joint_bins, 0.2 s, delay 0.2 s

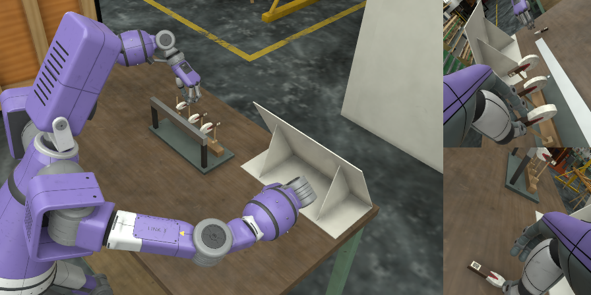R joints 97 31 -66 50 105 -79 -75, 610 -169 65, 0 2 -100, 5 100 2, 37, tips 15 21 124, 24 73 125, 6 73 125, -10 40 66. L joints 108 62 -76 71 117 -74 -60, 562 335 166, 4 -3 -100, -42 91 -5, 4, tips 13 -36 124, 26 -54 125, 5 -57 125, -10 -43 56. Torso joints 431. Base. Camera 51 -948 1173, 33 67 -67, 90 -44 2

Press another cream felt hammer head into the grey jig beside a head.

128 128 128 128 128 128 128 98 128 128 128 128 128 128 128 128 128 128 128 128 126 130 129 131 129 133 130 0 128 128 128 128 128 128 128 128 128 128 128 128 128 128 128 128
